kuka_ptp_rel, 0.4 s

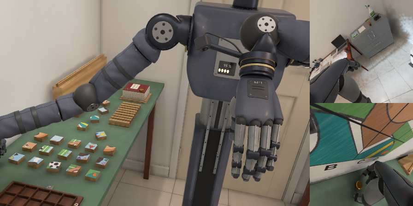R joints 10 42 34 44 -11 -83 97, 231 -770 796, -1 0 -100, -80 -59 0, 25, tips 15 19 124, 15 75 125, 6 43 74, -10 40 66, -22 39 60. L joints 99 16 -85 106 64 -94 88, 508 -29 1182, 0 0 -100, -100 0 0, 96, tips 15 12 123, 21 -106 124, 4 -106 125, -13 -107 122, -28 -104 102. Torso joints 794. Base. Camera 964 -131 1470, -90 -10 -42, -15 98 8

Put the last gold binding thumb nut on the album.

R: PTP_REL {A1 0.21, A2 0.08, A3 -0.11, A4 -0.35, A5 -0.04, A6 0.17, A7 0.03}
R: GRIP(19.3)
R: SET_thumb({thumb_x -0.2, thumb_y 4.1, thumb_z 0.0})
R: SET_index({index_x 0.0, index_y -4.3, index_z 0.0})
